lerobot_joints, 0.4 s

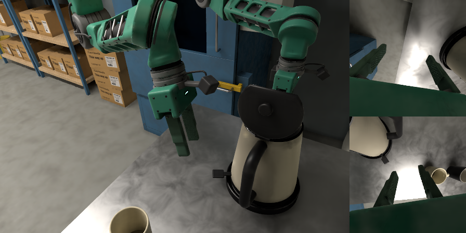R joints 20 -24 20 114 144 109 109, 381 -379 1080, 31 -13 -94, 23 -95 21, 50. L joints -28 31 -16 75 144 111 172, 475 -21 974, 0 0 -100, 0 -100 0, 104. Torso joints 550. Camera 593 -677 1442, -50 62 -61, 82 57 -9
{"right_j1.pos": 20.0, "right_j2.pos": -24.2, "right_j3.pos": 19.6, "right_j4.pos": 113.7, "right_j5.pos": 144.1, "right_j6.pos": 109.0, "right_j7.pos": 109.4, "right_grip.pos": 48, "left_j1.pos": -28.4, "left_j2.pos": 31.3, "left_j3.pos": -15.7, "left_j4.pos": 75.0, "left_j5.pos": 144.2, "left_j6.pos": 110.5, "left_j7.pos": 172.5, "left_grip.pos": 100, "t1.pos": 550.5}

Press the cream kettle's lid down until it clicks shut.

{"right_j1.pos": 12.6, "right_j2.pos": -21.0, "right_j3.pos": 21.2, "right_j4.pos": 116.6, "right_j5.pos": 146.9, "right_j6.pos": 100.1, "right_j7.pos": 109.2, "right_grip.pos": 1, "left_j1.pos": -28.4, "left_j2.pos": 31.3, "left_j3.pos": -15.7, "left_j4.pos": 75.1, "left_j5.pos": 144.2, "left_j6.pos": 110.5, "left_j7.pos": 172.4, "left_grip.pos": 100, "t1.pos": 550.5}
